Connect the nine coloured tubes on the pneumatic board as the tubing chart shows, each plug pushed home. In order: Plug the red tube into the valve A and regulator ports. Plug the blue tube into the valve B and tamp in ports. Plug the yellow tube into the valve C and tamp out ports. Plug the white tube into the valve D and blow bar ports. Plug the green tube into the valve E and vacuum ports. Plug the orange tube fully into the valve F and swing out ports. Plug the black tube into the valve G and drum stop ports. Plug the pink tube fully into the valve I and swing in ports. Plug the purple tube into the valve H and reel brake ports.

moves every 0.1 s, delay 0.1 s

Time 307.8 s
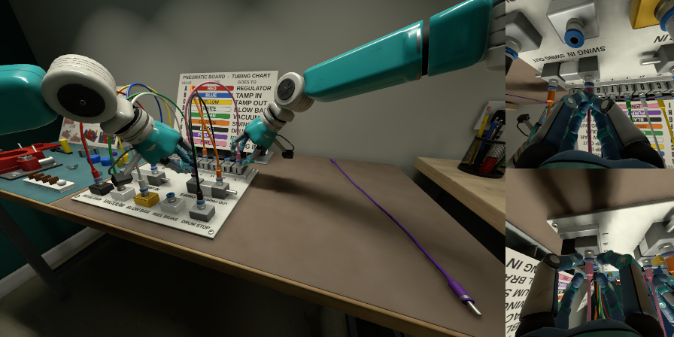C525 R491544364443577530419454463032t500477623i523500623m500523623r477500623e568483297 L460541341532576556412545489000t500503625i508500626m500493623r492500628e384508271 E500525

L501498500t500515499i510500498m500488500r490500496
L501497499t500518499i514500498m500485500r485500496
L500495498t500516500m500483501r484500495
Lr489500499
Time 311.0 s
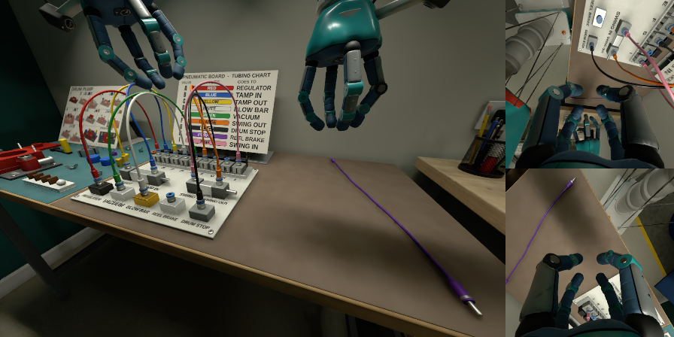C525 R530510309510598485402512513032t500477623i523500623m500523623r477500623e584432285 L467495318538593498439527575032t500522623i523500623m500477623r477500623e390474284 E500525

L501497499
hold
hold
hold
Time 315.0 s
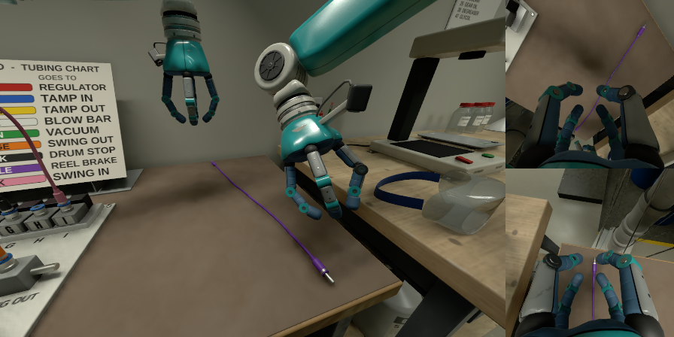C525 R526539295530573439413548514032t500477623i523500623m500523623r477500623e562462296 L468515343493599507478491597032t500522623i523500623m500477623r477500623e416472294 E500525

R497526490491503495500 L501513516504510509500
R498521493494502496500 L501508511503507506500
R499515495497501498500 L500503505502503503500
R499507497499501499500 L500500501501501501500
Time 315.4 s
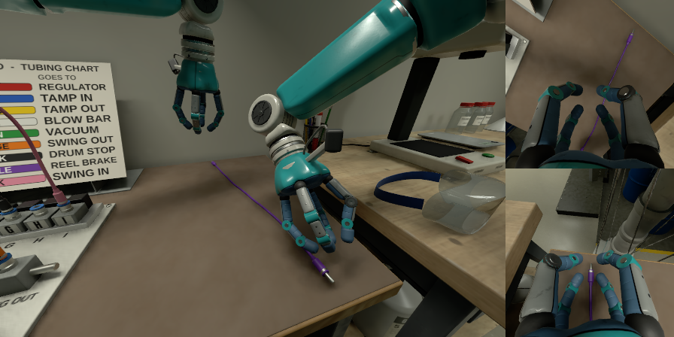C525 R525549292532564431417554511032t500477623i523500623m500523623r477500623e558473296 L468519348484598512490486598032t500522623i523500623m500477623r477500623e421472295 E500525

hold
R500499499
hold
R500500499
R500505500
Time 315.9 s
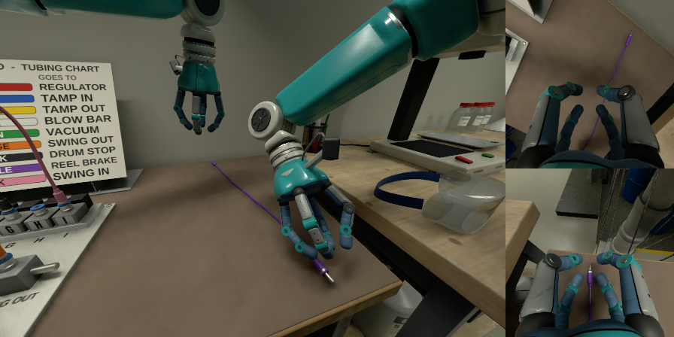C525 R525550291532564430417554512032t500477623i523500623m500523623r477500623e558474296 L468520348484598513490486598032t500522623i523500623m500477623r477500623e421472295 E500525

R500511500500501500500
R500515499
R500516499
R500513499
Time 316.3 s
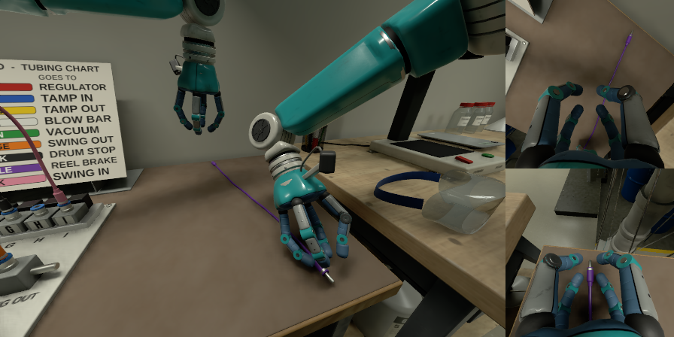C525 R525556292531564430417554512032t500477623i523500623m500523623r477500623e557479296 L468520348484598513490486598032t500522623i523500623m500477623r477500623e421472295 E500525

R500509500
R500505499
hold
Rm500504501r497500501
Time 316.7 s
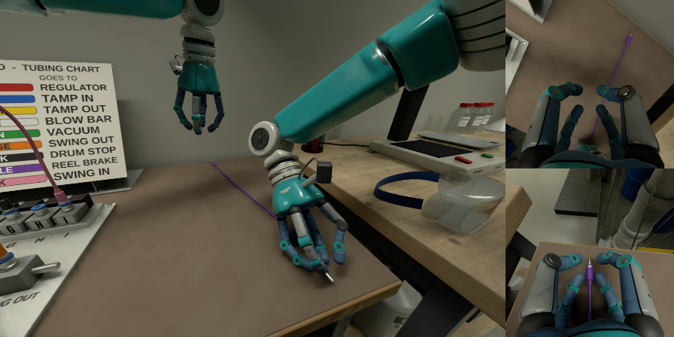C525 R525558292531564430417554512029t500477623i523500623m500520622r480500622e556481296 L468520348484598513490486598032t500522623i523500623m500477623r477500623e421472295 E500525

Rr496500501
Rt500504500i497500500m500499501r501500501
R500503499t500505500i496500500m500498501r502500501
Ri496500500e497501499
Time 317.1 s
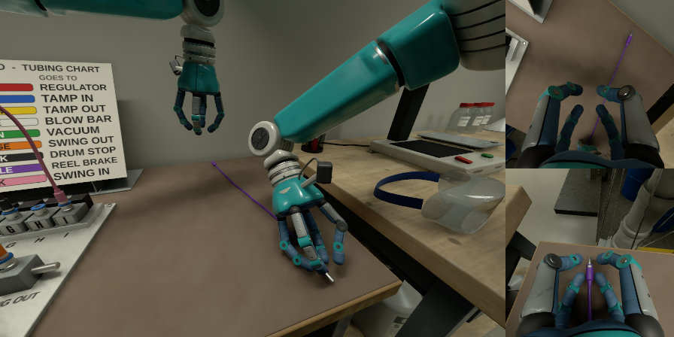C525 R525558292531564430417554513024t500480623i521500623m500518622r482500622e556481296 L468520348484598513490486598032t500522623i523500623m500477623r477500623e421472295 E500525

Rt500505500i496500500m500498501r502500501
Rt500505500i496500500m500502501r497500501
Rt500505500i496500500m500503501r497500501
Rt500505500i496500500
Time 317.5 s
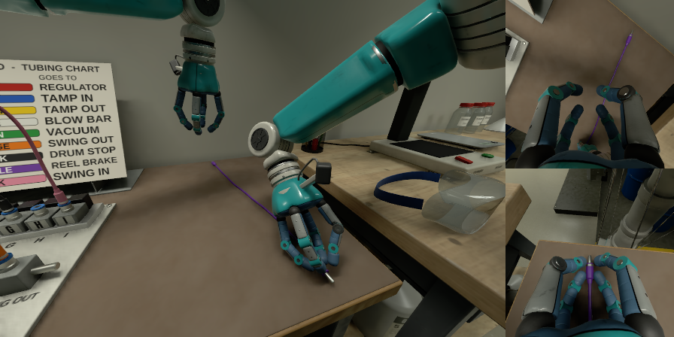C525 R525558292531564430417554513017t500486623i517500623m500516622r484500622e555481296 L468520348484598513490486598032t500522623i523500623m500477623r477500623e421472295 E500525

Rt500505500i495500500
Rt500505500i495500500
Rt500505500i495500500
Rt500505500i495500500
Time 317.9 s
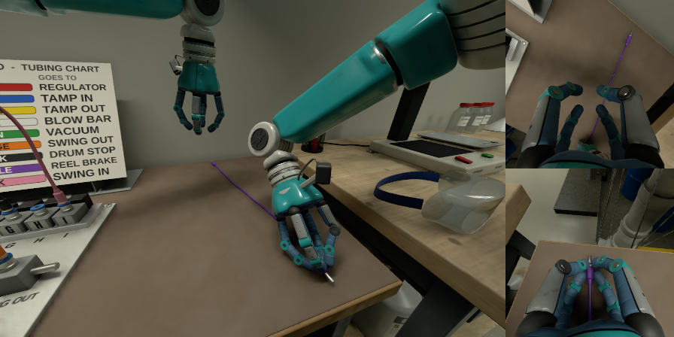C525 R525558292531564430417554513011t500492623i512500623m500516622r484500622e555481296 L468520348484598513490486598032t500522623i523500623m500477623r477500623e421472295 E500525

Rt500505500i495500500
Rt500504500i495500500
Ri494500499
Rt500502499i497500499m500501501r499500501
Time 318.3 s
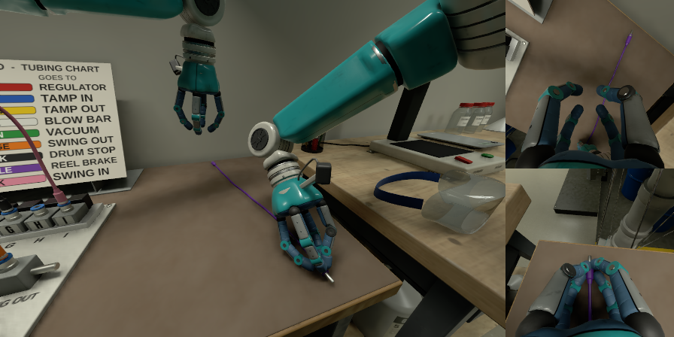C525 R525558292531564430417554513008t500495624i509500625m500516622r484500622e555481296 L468520348484598513490486598032t500522623i523500623m500477623r477500623e421472295 E500525

Rt500507496i490500494m500494498r506500498
Rt500512492i482500488m500486493r514500493
Rt500516488i476500482m500480488r520500488
Rt500515489i477500484m500481489r518500489
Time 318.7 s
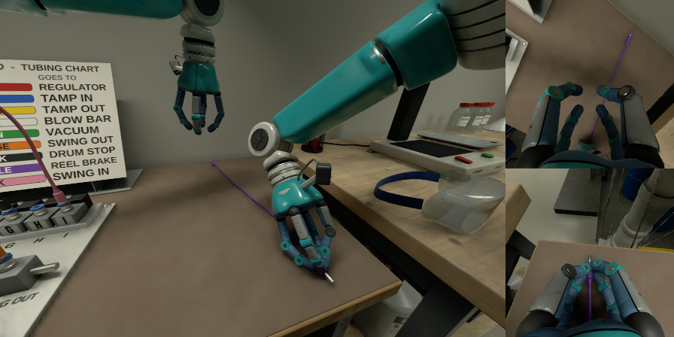C525 R525559292531564430417554513003t500498622i507500623m500514621r487500621e555481295 L468520348484598513490486598032t500522623i523500623m500477623r477500623e421472295 E500525

Rr517500490
Rt500513491
Rr516500491
hold
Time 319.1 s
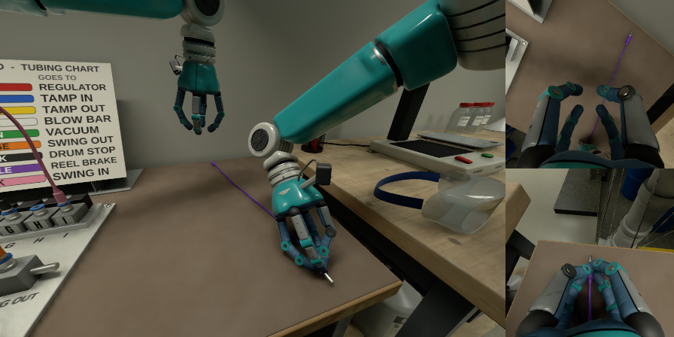C525 R525559292531564430417554513002t500499621i507500623m500514621r487500621e555481295 L468520348484598513490486598032t500522623i523500623m500477623r477500623e421472295 E500525

hold
hold
R502497498 L500499499
R502494498500500500500 L500500500
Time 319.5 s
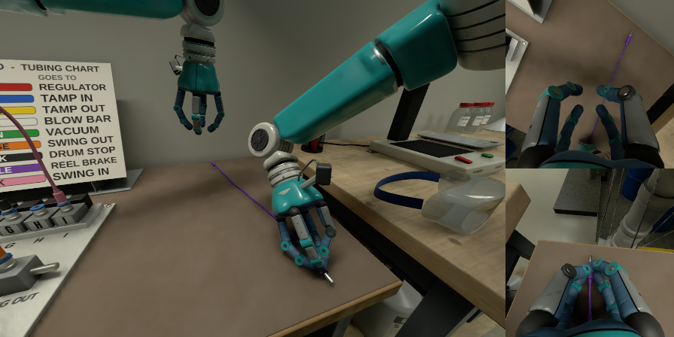C525 R525558292531564430417554513002t500499621i507500623m500514621r487500621e556481296 L468520348484598513490486598032t500522623i523500623m500477623r477500623e421472295 E500525

R502490497502500503500t500510493i481500487m500485492r513500493 L501503503502502502500
R502488495503499506500t500508495i484500490m500488494r510500495 L502507506505503504500
R505489492505498510500 L504513511508505507500
R506491489507497513500 L505518515511507509500
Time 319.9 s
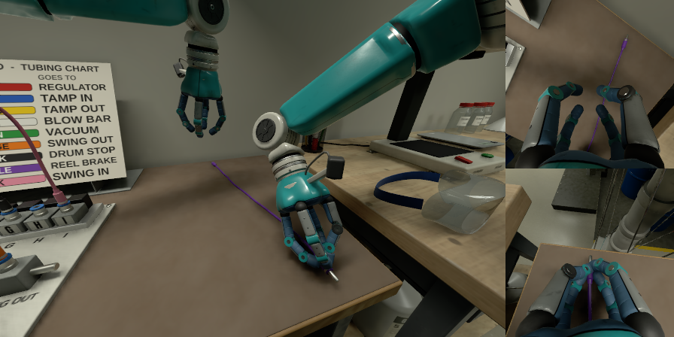C525 R526555290526570433412546513002t500499621i507500623m500514621r487500621e563474297 L469523352479596520495479598032t500522623i523500623m500477623r477500623e424473295 E500525

R507492489508497515500 L506521518512508510500
R507493488508497516500e532477498 L506522518513508511500
R507493488508496516500r510501495 L506523519513508511500
R507494487508496516500m501488494r510501495 L506523519513508511500
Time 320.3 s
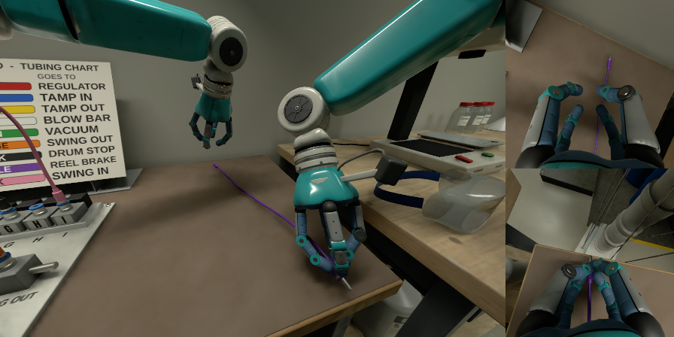C525 R529552286512582444403523513002t500498621i507500623m500514621r487500621e576463296 L471532361468586540512462592032t500522623i523500623m500477623r477500623e431478296 E500525

R507494487508497516500m501488494r510501495 L505523519514508511500
R508494487507497516500m501488494r510501495 L506523519513509511500
R507494489507497514500m501488494r510501495 L504522519512508510500
R506495491506498512500m501488494r510501495e523493492 L502521518510506508500
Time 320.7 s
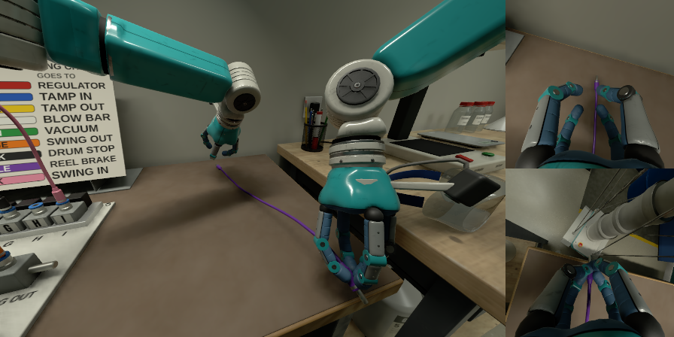C525 R531550281494588454400498509002t500499621i507500623m500514621r487500621e591459293 L473543370461571559530449581032t500522623i523500623m500477623r477500623e440485294 E500525

R503496493504498509500m501488494r510501495 L500518515507504505500
R502498495502499505500m501488494r510501495 L499511510504503503500
Rm501488494r510501495 L499506505
Rm501488494r510501495
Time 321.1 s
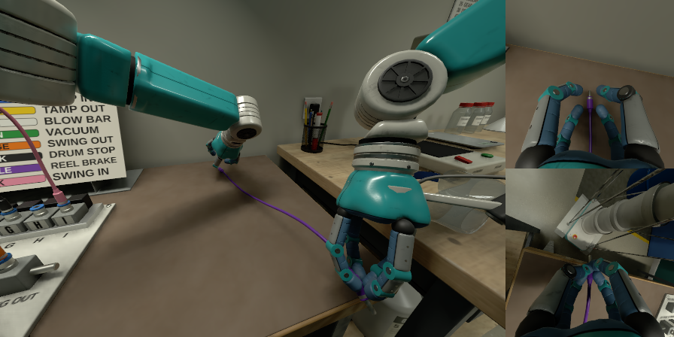C525 R532550279487589457401489507002t500499621i507500623m500514621r487500621e596458291 L473549375459564565536446576032t500522623i523500623m500477623r477500623e446491292 E500525

Rm501488494r510501495
Rm501488494r510501495
Rm501488494r510501495
Rm501488494r510501495
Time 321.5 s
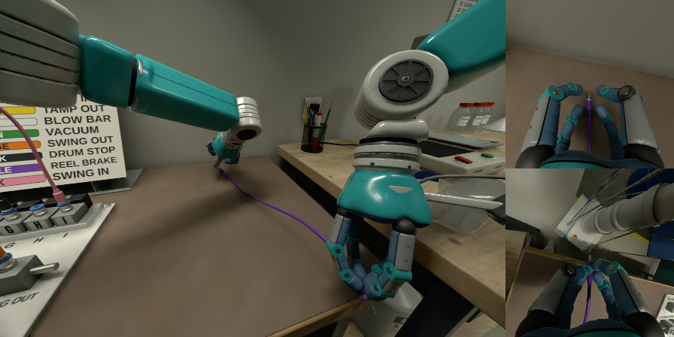C525 R532550279487589457401489507002t500499621i507500623m500514621r487500621e596458291 L473550375460564565536446576032t500522623i523500623m500477623r477500623e446491292 E500525

Rm501488494r510501495 L500503499501499500500
Rm501488494r510501495 L499509501501498500500
Rm501488494r510501495 L499514501500498500500
Rm501488494r510501495 L498515500
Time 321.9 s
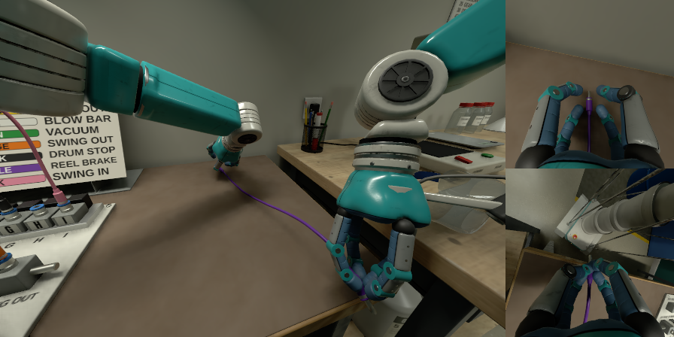C525 R532550279487589457401489507002t500499621i507500623m500514621r487500621e596458291 L472554376458564564534446577032t500522623i523500623m500477623r477500623e450494290 E500525

R500498499m501488494r510501495 L499513500
R500498499501500500500m501488494r510501495 L500510499
Rm501488494r510501495 L500505499
Rm501488494r510501495
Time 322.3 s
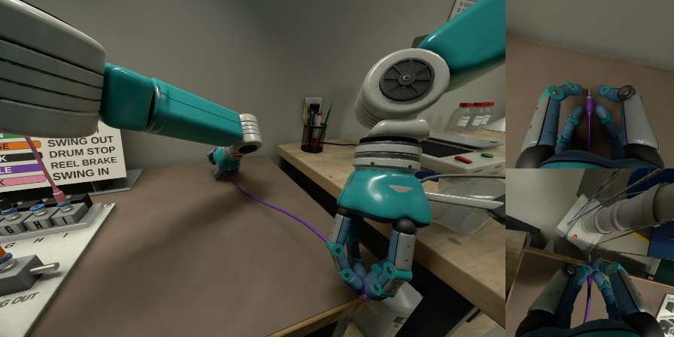C525 R532550279487590458401489507002t500499621i507500623m500514621r487500621e596458291 L472558376458564564534445576030t500522623i523500623m500478622r479500623e453497289 E500525

Rm501488494r510501495 L500503499m500499501
Rm501488494r510501495 Lr498500501
Rm501488494r510501495 Lm500498502
Rm501488494r510501495 Lr497500501
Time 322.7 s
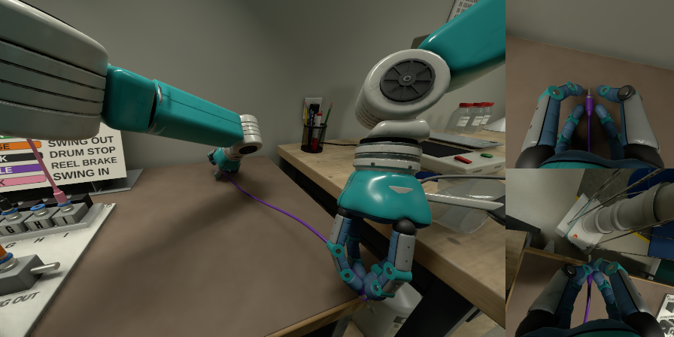C525 R532550279487590458401489507002t500499621i507500623m500514621r487500621e596458291 L472558376458564564534445576030t500522623i523500623m500479622r479500622e453497289 E500525

Rm501488494r510501495 Lt500495500i496500500m500501501r502500501
Rm501488494r510501495 Li495500500m500503501r503500501
Rm501488494r510501495 Lt500494500i495500500m500504501r503500501
Rm501488494r510502495 L499502499t500494500i495500500m500504501r504500501
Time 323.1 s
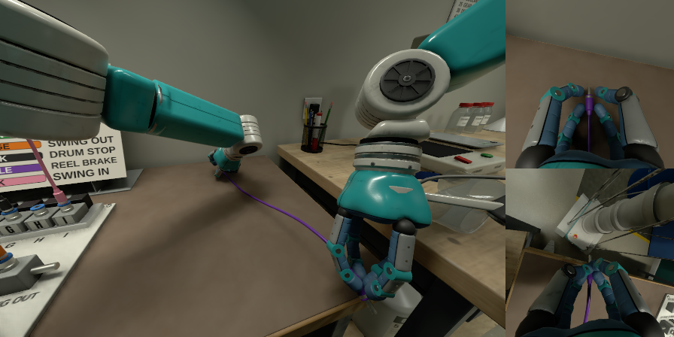C525 R532550279487590457401489507002t500499621i507500623m500514621r487500621e596458291 L472558376458564564534446577021t500517623i519500623m500483623r483500623e453497288 E500525

Rm501488494r510502495 Lt500495500i495500500m500504501r504500501
Rm502488494r510502495 Lt500495500i495500500m500499500r499500500
Rm502488494r510502495 Lt500494500i494500500
Rm502488494r510502495 Lt500495500i494500500
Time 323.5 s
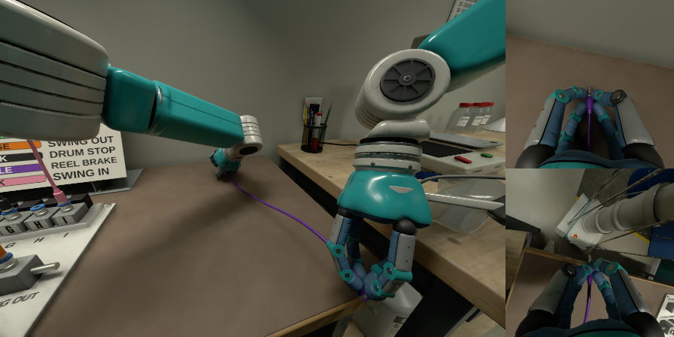C525 R532550279487590457401489507002t500499621i507500623m500514621r487500621e596458291 L472558376458564564534445576013t500511624i514500624m500484623r484500623e453497288 E500525

Rm502488493r510502495 Lt500494499i494500499m500498500
Rm502488493r510502495 Lt500494500i494500500
Rm502488493r510502495 Lt500495500i494500500
Rm500489494r511500494 Li494500500
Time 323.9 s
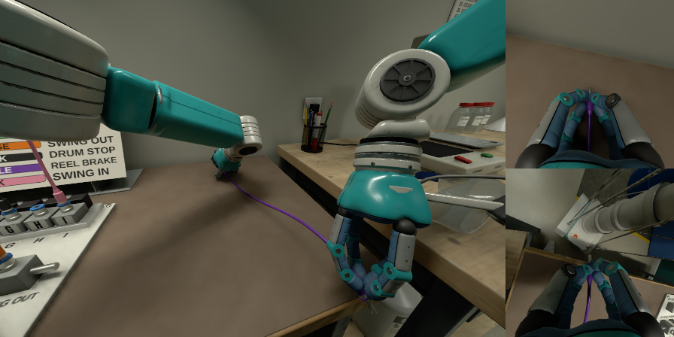C525 R532550279487590457401489507002t500499621i508500623m500514621r487500621e596458291 L472558376458564564534445576008t500505624i509500625m500484622r484500622e453497288 E500525

Lt500497498i495500497m500502500r502500500
Lt500491494i487500491m500510495r510500495
Lt500486490i479500485m500518491r518500491
Lt500484489i477500483m500521488r521500488
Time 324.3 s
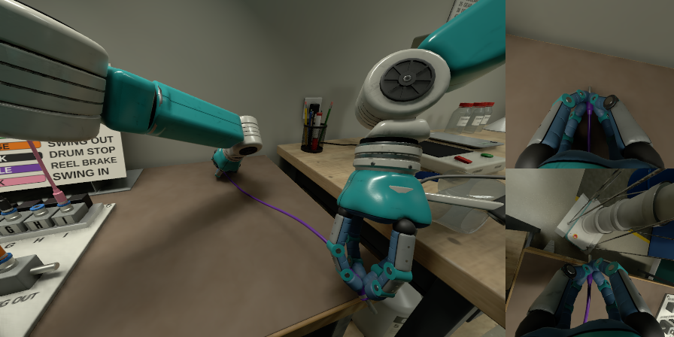C525 R532550279487590457401489507002t500499621i508500623m500514621r487500621e596458291 L472559376458564564534446577004t500503623i507500623m500486622r486500622e453498288 E500525

Lt500486490m500519489r519500489
hold
hold
hold
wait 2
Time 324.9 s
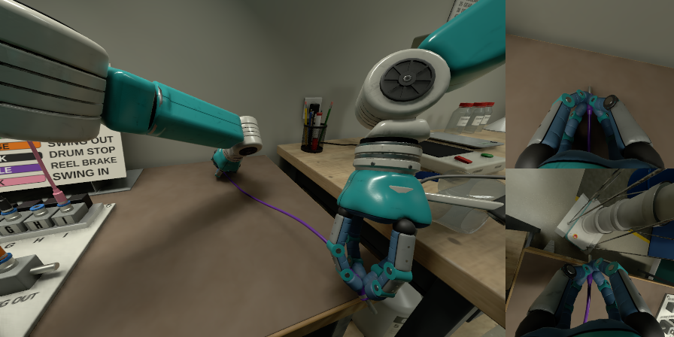C525 R532550279487590457401489507002t500499621i508500623m500514621r487500621e596458291 L472559376458564564534446577002t500502621i507500623m500487622r487500621e453498288 E500525

L499498499
R500494500 L501492497
R500489500 L503483493500499500500t500490493i481500487m500515491r515500492
R501483500501499501500 L505472490499499499500t500492495i484500490m500512493r512500494
R501480502502498502500 L506467489497498497500
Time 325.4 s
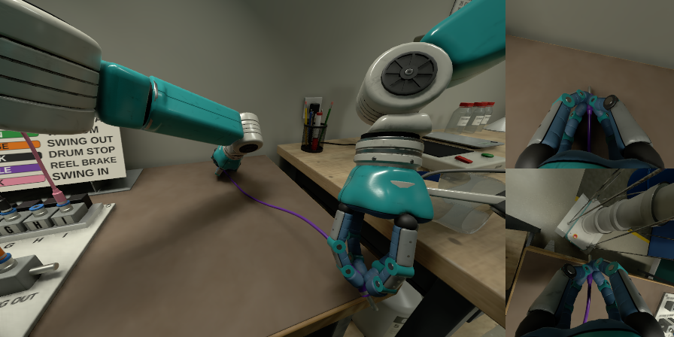C525 R532547279487590458401489507002t500499621i508500623m500514621r487500621e597456290 L473554374458564564534446577002t500502621i507500623m500487622r487500621e448493291 E500525

R502480505503496504500 L504469492495497493500
R503482509505495505500 L501474495493496490500e487479507
R504484511506494506500 L499477498491495488500
R504485512507493506500 L499480499490494486500
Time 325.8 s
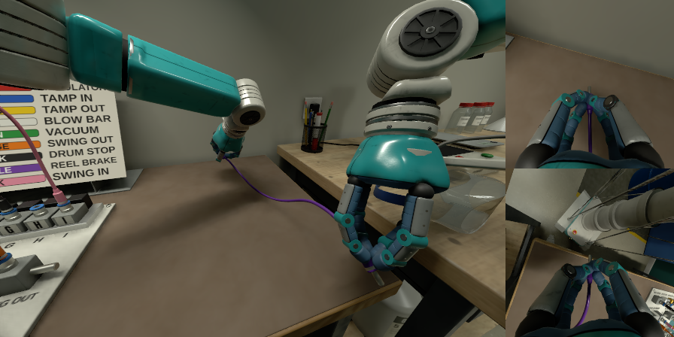C525 R533540283484591462402483500002t500499621i508500623m500514621r487500621e602452287 L475542371463574556524449583002t500502621i507500623m500486621r486500622e442484294 E500525

R505485512508493507500 L499481499489494486500
R504485512508493507500e512492491 L498481499489495486500
R504486512507494507500 L498481499490495486500
R504486513507494507500 L497481499490494486500
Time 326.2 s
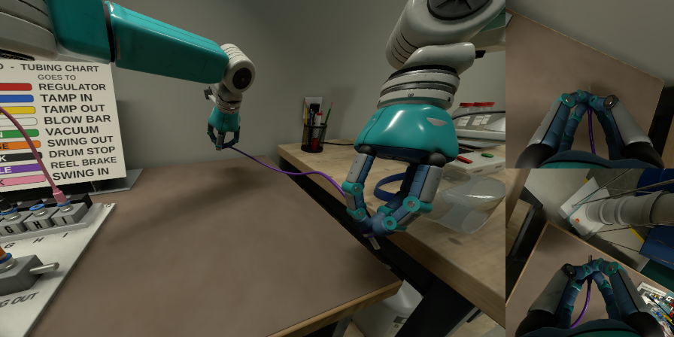C525 R535534289478593470404473487002t500499621i508500623m500514621r487500621e608449283 L475535371476588541507460591002t500502621i507500623m500486621r486500622e439480295 E500525

R504487513507493507500 L498481499490494486500
R505487512507493507500 L499482499490495486500
R505486512508493507500 L498482499490495486500
R505485513508493507500 L498482498490494486500
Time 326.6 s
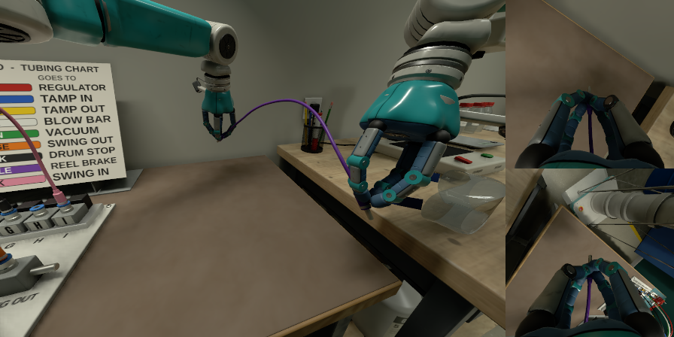C525 R537529295471593477410465475002t500499621i508500623m500514621r487500621e614449279 L474528371494597525492474596002t500502621i507500623m500486621r486500622e440476295 E500525

R505484515508493507500 L498481493490493487500
R505483518507493507500 L498479488491493488500
R506480522507493507500 L499474479492491488500m500512494
R507478526508493507500e506499494 L499471470492489489500
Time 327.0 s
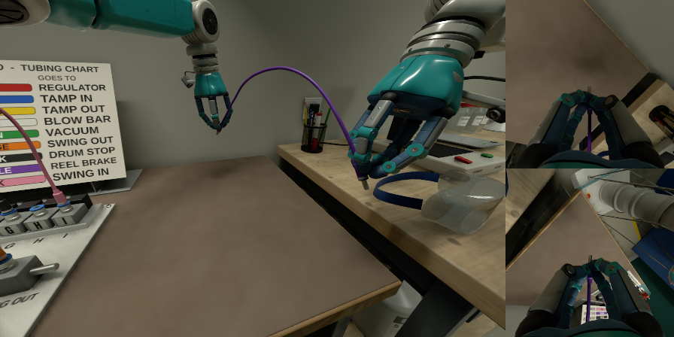C525 R539522303463591484417459461002t500499621i508500623m500514621r487500621e618450276 L474520367511599512478491597002t500502621i507500623m500486621r486500622e433473296 E500525

R508476529508492507500e505499495 L500469463492489490500t500491494i482500488m500513493r513500492
R509475530508492508500e504502497 L501468459492488490500t500490493i480500487m500516491r516500491
R509474531508492508500 L501467458492487490500t500488492i478500485m500518490r517500490
R509473532508492508500 L501467457492487490500i477500484m500519489r518500489e466497494
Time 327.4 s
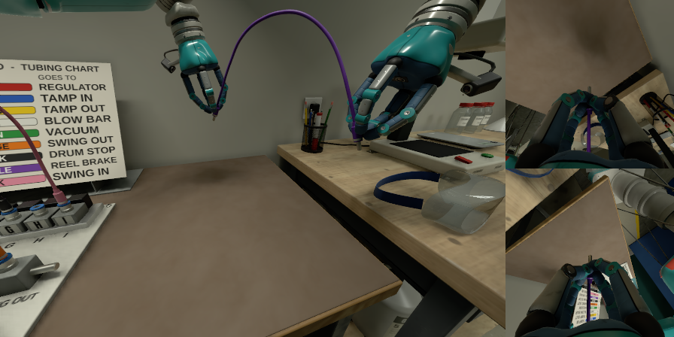C525 R542512316454588490428456447002t500499621i508500623m500514621r487500621e620450274 L475507351525597504461506592002t500502621i507500623m500486621r487500621e415474294 E500525

R508474532508492507500 L502467457492488490500t500488492
R509475531508492507500 L502467457492488490500
R509476530508493507500 L502469459492488491500
R508477528508493507500 L503471462493489491500
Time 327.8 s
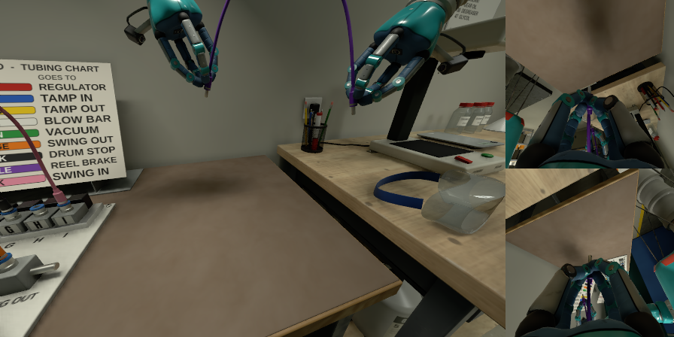C525 R546501331445583494440455434002t500499621i508500623m500514621r487500621e619453276 L476493333539592500447522582001t500501621i507500623m500487621r487500621e403473290 E500525

R506481522506494505500e493502506 L502477470494491493500r518499489
R504486514504496504500e494499505 L501484479496494495500r518499489
R502492507 L500491489t500490493i480500486m501516491r515499491
L500496496499499499500t500493496i484500490m501512494r512499494
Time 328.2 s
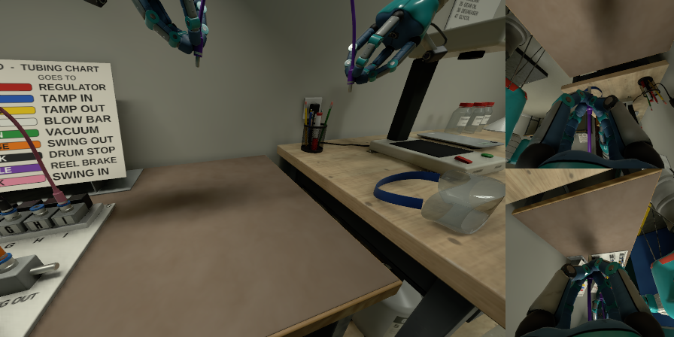C525 R548494339439579496449457426002t500499621i508500623m500514621r487500621e616453279 L477484322547588499440533573001t500501621i507500623m500487621r487500621e398473288 E500525

Lm501512494r512499494
Lm501512494r512499494
Lt500492495m501512493r512499493
Lm501512494 B498500506
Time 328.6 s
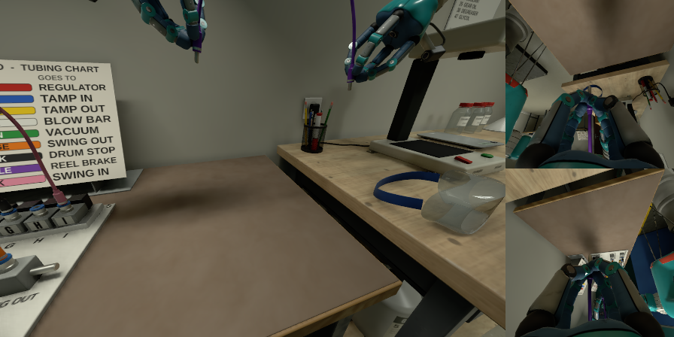C525 R548494340439579496449457426002t500499621i508500623m500514621r487500621e616453279 L477484322548588499440534572002t500501621i508500623m500486622r487500622e398473288 E500525

Lm501512494 B495500517
Lm501512494r512499494 B492500531
R498497498 L499498497m501512494r512499494 B489501543
Lm501512494r512499494 B486502554
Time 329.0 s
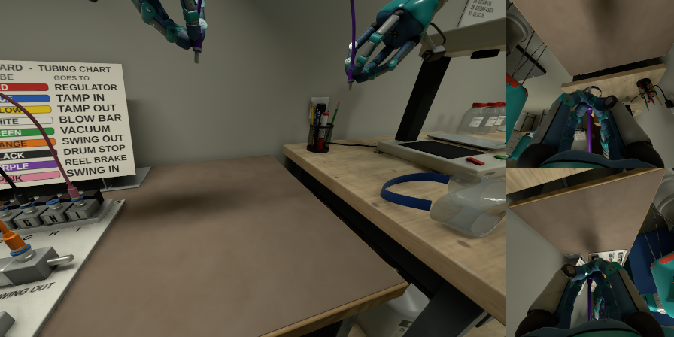C525 R548494340439579496449457426002t500499621i508500623m500514621r487500621e615453280 L477484321548588499440534572002t500501621i508500623m500486622r487500622e397473286 E500525

L499499499m501512494r512499494 B484503565
R499499499 Lm501512494r512499494 B483505575
Lm501512493r512499493 B481506584
R499498500 Lm501513493r512499493 B480508591
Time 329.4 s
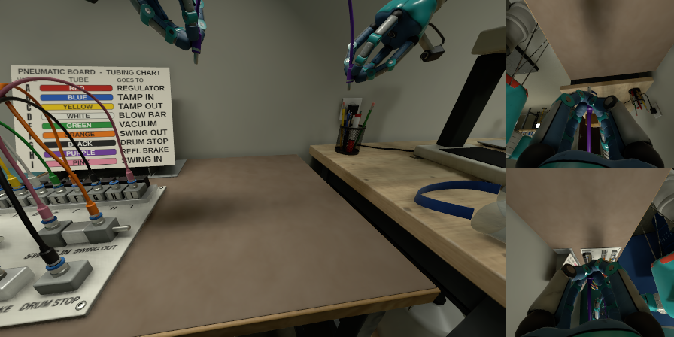C525 R548494340439579496449457426002t500499621i508500623m500514621r487500621e614453281 L476484321548588499440534572002t500501621i508500623m500486622r487500622e396473285 E500525

L499498499m501513493r512499493 B480510595
Lm501512494r512499494 B481512596
R500499500 Lm501512494r512499494 B483514593
Lm501512494r512499494 B485517585
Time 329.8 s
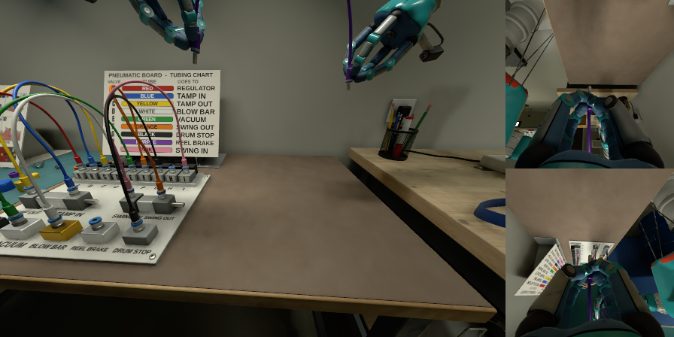C525 R547494340439579496449457426002t500499621i508500623m500514621r487500621e614453281 L476484321548588499440534573002t500501621i508500623m500486622r487500622e396473285 E500525

Lm501512494r512499494 B487519574
Lm501512493r512499493 B490521562
Lm501512493r512499493 B494523550
L501499500m501512493r512499493 B499524535
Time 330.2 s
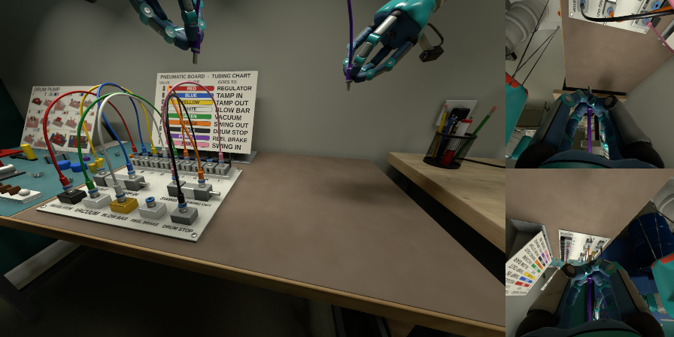C525 R547494340439579496448457426002t500499621i508500623m500514621r487500621e615453280 L476484321548588499440534573002t500501621i508500623m500486622r487500622e397473287 E500525

R501499499 Lm501512494r512499494 B508526528
Lm501512494r512499494 B518527531
Lm501512494r512499494 B529527528
Lm501512494r512499494 B536527533
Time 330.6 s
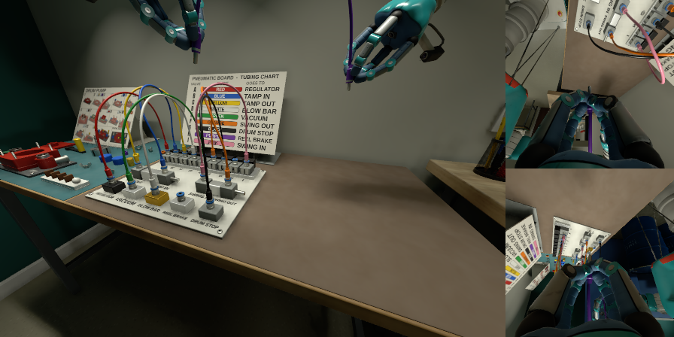C525 R548494340439579496448457426002t500499621i508500623m500514621r487500621e615454283 L476484321548588499440534572002t500501621i508500623m500486622r487500622e397473289 E500525

Lm501512494r512499494 B541528541
L499498500m501512494r512499494 B543529543
R498498501 Lm501512493r512499493 B541530539
Lm501512493r512499493 B536532530
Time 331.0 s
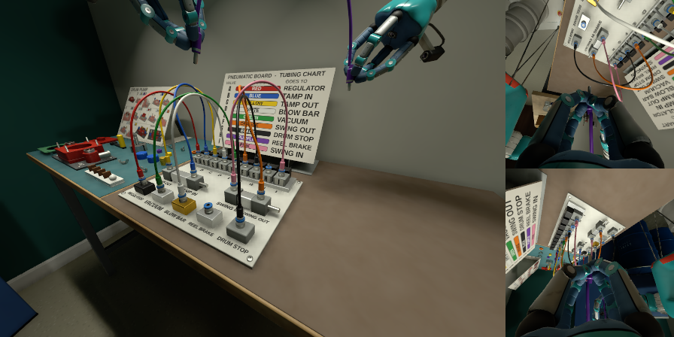C525 R548494340439579496449457426002t500499621i508500623m500514621r487500621e615453283 L476484321548588499440534572002t500501621i508500623m500486622r487500622e396473288 E500525

Rt500509494i482500489m500488493r512500493 Lm501512493r512499493 B528533515
Rt500508495i483500490m500489494r511500494 L501497497m501512494r512499494 B518535498
R501497495t500509494i482500489m500488493r512500493 L501497496m501512494r512499494
Rt500508495i483500490m500489494r511500494 Lm501512494r512499494
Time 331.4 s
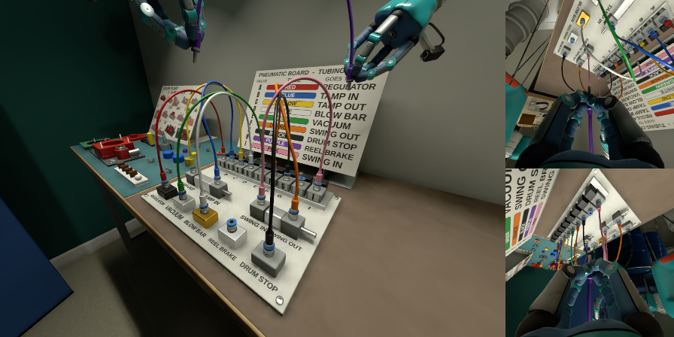C526 R547494340439579495449456426002t500499621i508500623m500514621r487500621e617453276 L476484321548588498440534572002t500501621i508500623m500486621r487500622e399472289 E500525

Rt500510494i481500488m500486493r513500493 Lm501512494r512499494
Rt500509494i482500488m500488493r512500493 Lm501512494r512499494
Rt500508495i483500490m500489494r511500494 Lm501512494r512499494
Lm501512493r512499493
